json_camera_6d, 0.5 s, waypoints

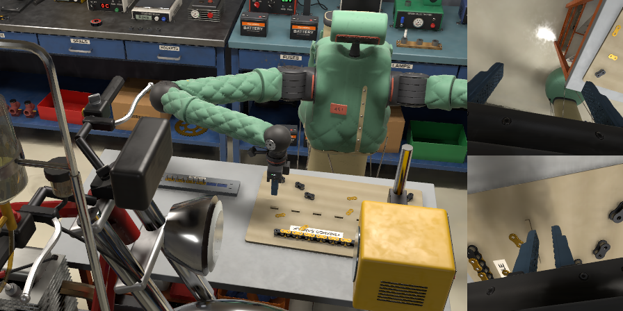R 139 113 1954, 1 80 60, 17 -60 78, 20. L 820 -10 1757, 1 80 61, -99 -7 11, 110. Base. Camera 1342, -1 -80 -60
{"right": {"position": [0.139, 0.113, 1.954], "rotation": [-0.986, -0.096, 0.136, 0.166, -0.597, 0.785], "gripper": 0.020}, "left": {"position": [0.820, -0.010, 1.757], "rotation": [-0.124, 0.603, -0.788, -0.992, -0.067, 0.105], "gripper": 0.110}, "base": [0.000, 0.000, 0.000]}

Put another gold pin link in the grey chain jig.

{"right": {"position": [0.323, 0.154, 1.897], "rotation": [-0.989, -0.082, 0.124, 0.148, -0.602, 0.785], "gripper": 0.020}, "left": {"position": [0.821, -0.009, 1.757], "rotation": [-0.125, 0.602, -0.788, -0.992, -0.068, 0.105], "gripper": 0.110}, "base": [0.000, 0.000, 0.000]}
